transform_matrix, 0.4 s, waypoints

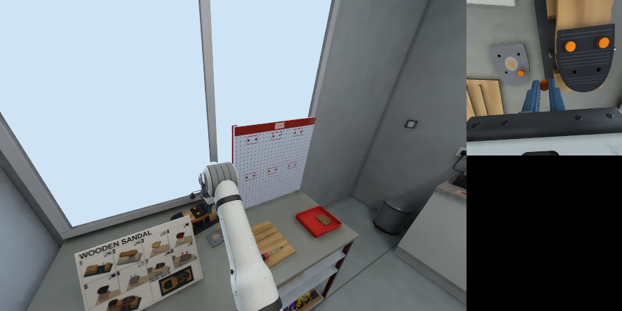R 713 -53 137, 0 0 -100, 98 17 0, 13. Base. Camera 7 111 843, 82 -38 -43, -42 -91 0
matrix: -0.174 0.985 -0.002 0.713 0.985 0.174 -0.004 -0.053 -0.004 -0.002 -1.000 0.137; gripper: 0.013
base: 0.000 0.000 0.000

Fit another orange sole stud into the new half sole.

matrix: -0.174 0.985 0.003 0.763 0.985 0.174 -0.003 -0.037 -0.003 0.003 -1.000 0.130; gripper: 0.000
